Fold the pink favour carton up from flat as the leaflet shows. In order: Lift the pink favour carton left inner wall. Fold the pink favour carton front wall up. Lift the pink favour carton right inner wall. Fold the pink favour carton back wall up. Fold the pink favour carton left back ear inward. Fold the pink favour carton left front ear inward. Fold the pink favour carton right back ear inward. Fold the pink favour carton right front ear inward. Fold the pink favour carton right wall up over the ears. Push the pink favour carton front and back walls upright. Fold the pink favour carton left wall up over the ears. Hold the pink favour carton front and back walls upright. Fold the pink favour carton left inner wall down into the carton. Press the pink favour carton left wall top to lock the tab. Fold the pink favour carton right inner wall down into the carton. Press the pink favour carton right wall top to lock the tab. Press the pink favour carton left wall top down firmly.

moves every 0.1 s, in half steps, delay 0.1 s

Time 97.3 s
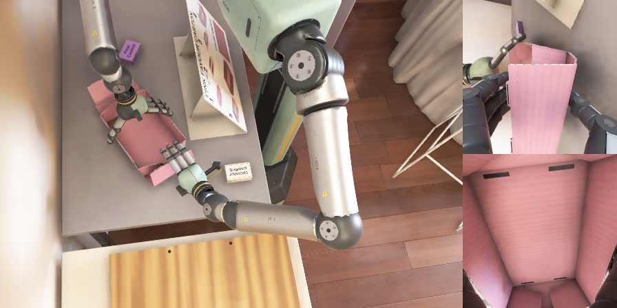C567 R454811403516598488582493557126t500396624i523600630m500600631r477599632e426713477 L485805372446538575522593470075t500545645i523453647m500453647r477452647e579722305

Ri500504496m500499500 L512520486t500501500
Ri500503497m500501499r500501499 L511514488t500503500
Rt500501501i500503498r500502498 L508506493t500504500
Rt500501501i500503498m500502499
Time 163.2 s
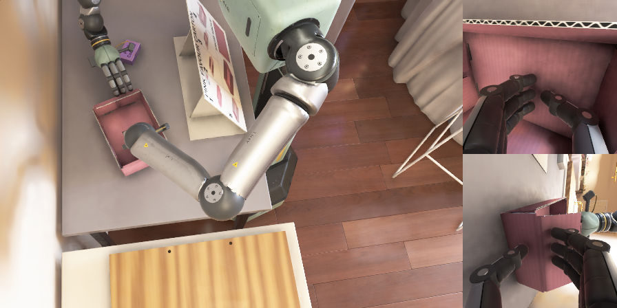C567 R438805431542544421520410461031t500474645i523524647m500523646r477524646e446728541 L454818391482593532544537418006t500510643i523487647m500487647r477487647e516724319

R509504487531500519500i500500499m500502501 Lt500517506
R508508489533500519500i500499500 Lt500518506
R508510489535500519500 Lt500518506
R508514489535500519500 Lt500519506
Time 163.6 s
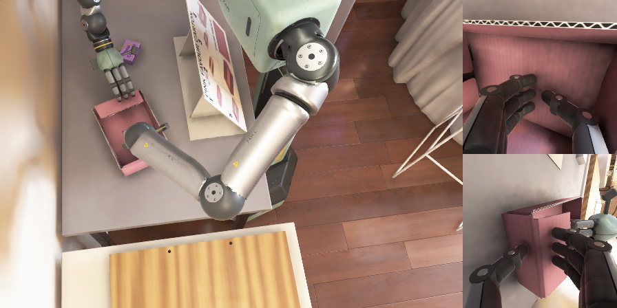C567 R439806429534568435532427440033t500474645i523524646m500525647r477524646e443725538 L454818392482593533544537418007t500511644i523487647m500487647r477487647e516724319

R508518489535498519500 Lt500520505
R509520491535498519500r500500501
R509522491534500518500 Lt500521505
R507522490535500519500t500501500
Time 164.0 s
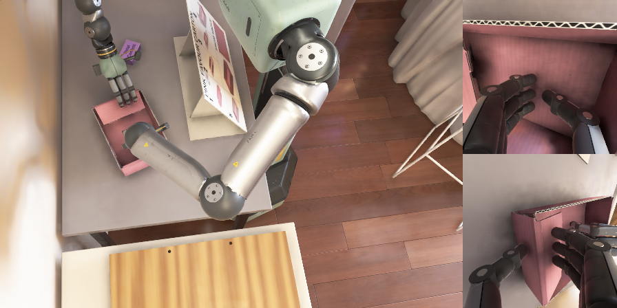C567 R440810427524585454540448425034t500473645i523525647m500525647r477525647e437725529 L453817392482593533544537418008t500512644i523487647m500487647r477487647e516724319

R506522492535500519500m500499499
R506522492535500519500m500498499r500498500
R505522494534500518500t500502500r500498499e474500416
R503520495531500519500i500498500
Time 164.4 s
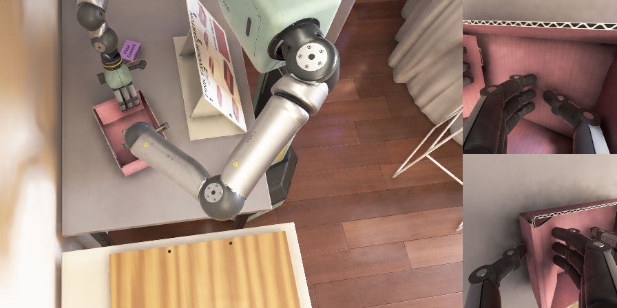C567 R441814426513596476545473415034t500473645i523525647m500525646r477525647e432726513 L453817392482593533544538418008t500513644i523487647m500487647r477487647e516724319

R503516495527498517500t500503500r500498499
R504514497525498513500t500507498i500497499m500497499r500496499e485494425
R496510507518500509500t500519494i500491498m500491498r500490498e488484455
R492506516t500530487i500485496m500486496r500485496e492482489
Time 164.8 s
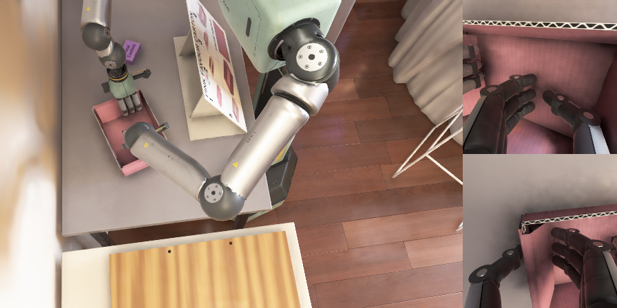C567 R441817427504600493547492412028t500476644i523522646m500522646r477522646e428724500 L453817392482593533544538418008t500513644i523487647m500487647r477487647e516724319

R492502516t500531485i500484495m500485495r500484495e495484504
R495498509t500526487i500484494m500484495r500483494e495486504
R496498507i500484494m500485495r500484494e496490503
R499494502t500520490i500487496m500488497r500487496 L505512496500500500500
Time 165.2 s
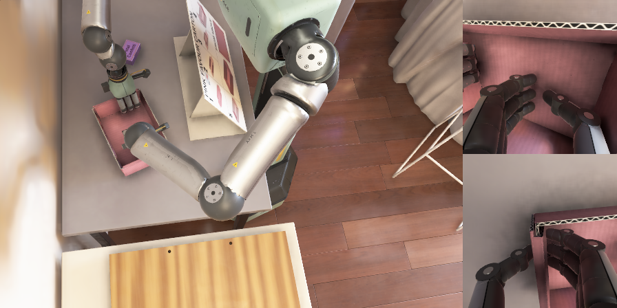C567 R439818429504600493547493412004t500490640i523512643m500512643r477512643e428722501 L453817392482593533544537418008t500513644i523487647m500487647r477487647e516724319

Rm500489497 L502492492504500502500
Ri500488496r500488496 L495470488507500504500
Rt500520490i500487495m500487495r500486495 L483450489511500506500e511474483
Ri500486495 L472436497514500507500t500509501i500498500m500498500r500498500
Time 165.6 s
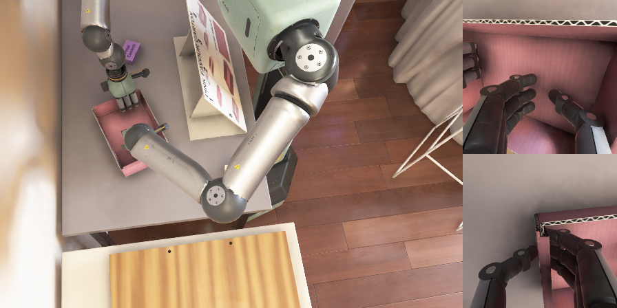C567 R439817428503600493547492412003t500491641i523512645m500512644r477512644e427721501 L451812391480591537543542420023t500528649i523487647m500487647r477487647e518721317

R503502508 L458440512519500512500t500507499i500495500m500495500r500495500
Rt500521489i500485494m500486495r500486495 L449456532522500514500t500497498
L448476552523500512500t500490497
L448486565523502512500t500488497
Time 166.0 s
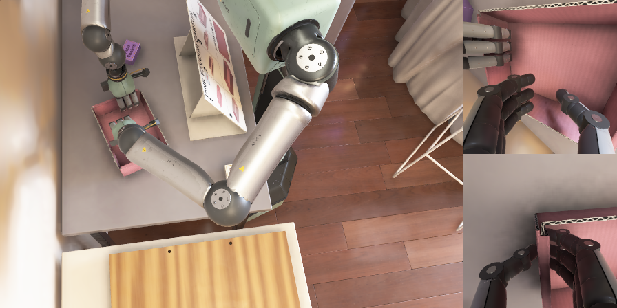C567 R439817429503600494547493412003t500490642i523511645m500511645r477511645e427721501 L442803395473583549540555427031t500531648i523483647m500483647r477483647e518722317

L449496571520500513500t500491498
L456502572519500512500e472532535
L466506564514500507500t500497499
L474506550509500505500
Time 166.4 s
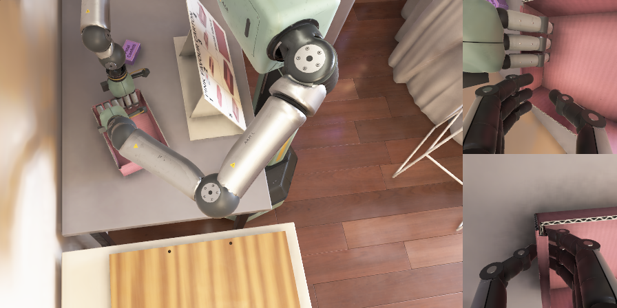C567 R439818429503600494547493412003t500490642i523511645m500511645r477511645e428721501 L431802411468573560534568436022t500521646i523482647m500482647r477482647e512728324

L488504527
hold
L503498499
hold
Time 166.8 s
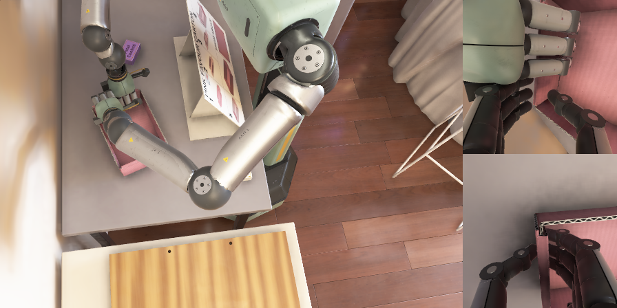C567 R439818429503600494547493412003t500490642i523511645m500511645r477511645e428721501 L429803416467571562533570437020t500520645i523482647m500482647r477482647e510730327

L503500499
Rr500486493 L500506500
R503500499 L498512499499502502500
R503502499 L501514498
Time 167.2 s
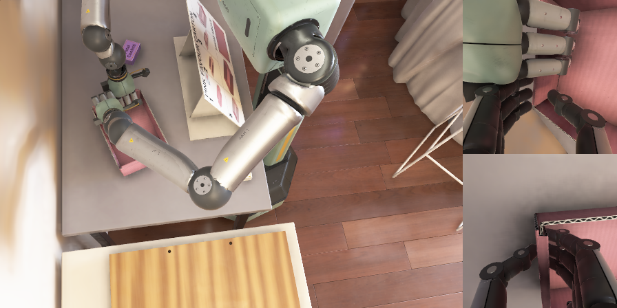C567 R439818429503600494547493412003t500490642i523511645m500511645r477510645e428722501 L428804416467571562533571437020t500520645i523482647m500482647r477482647e510730327

L503512499500502500500
R502502501 L505512498
L504514497
Rm500486494 L505514496
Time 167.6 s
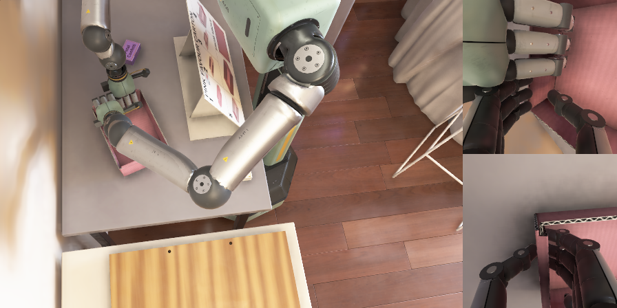C567 R439818429503600494547493412003t500490642i523511645m500511645r477510645e428722501 L429807415467570563532571437022t500520645i523480647m500480647r477481647e510731328

L505518496
L505522496i500503499
L505526496m500504499r500504499
L505526496i500506499
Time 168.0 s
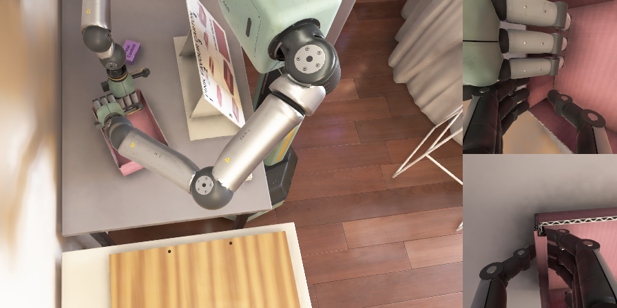C567 R439818429503600494547493412003t500490642i523511645m500511645r477510645e428722501 L429807415467569564531572438026t500520645i523476647m500477647r477477647e511732327

Rt500516492i500489495m500489495r500489495 L505526496i500508499m500507499r500507499
R503498499500502500500t500506498i500496499m500496499r500496499 L505528496i500510498m500509498r500508498
R505494498t500499500i500501500m500501500r500501500 L505528494i500511498m500510498r500510498
R506490497500502500500 L505530494i500512497m500512497
